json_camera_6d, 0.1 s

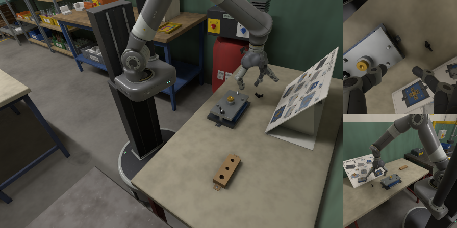R 385 -148 998, 10 75 66, 96 -25 14, 55, tips 0 -40 176, 30 124 157, 0 38 178, -30 123 159. Base. Camera 725, -10 -74 -66
{"arm": {"position": [0.385, -0.148, 0.998], "rotation": [-0.267, -0.614, 0.742, 0.958, -0.250, 0.138], "gripper": 0.055, "thumb": [0.000, -0.040, 0.176], "index": [0.030, 0.124, 0.157], "middle": [0.000, 0.038, 0.178], "ring": [-0.030, 0.123, 0.159]}, "base": [0.000, 0.000, 0.000]}

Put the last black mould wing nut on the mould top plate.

{"arm": {"position": [0.399, -0.153, 1.008], "rotation": [-0.582, -0.489, 0.650, 0.807, -0.448, 0.385], "gripper": 0.056, "thumb": [0.000, -0.040, 0.176], "index": [0.030, 0.124, 0.158], "middle": [0.000, 0.038, 0.178], "ring": [-0.030, 0.125, 0.157]}, "base": [0.000, 0.000, 0.000]}
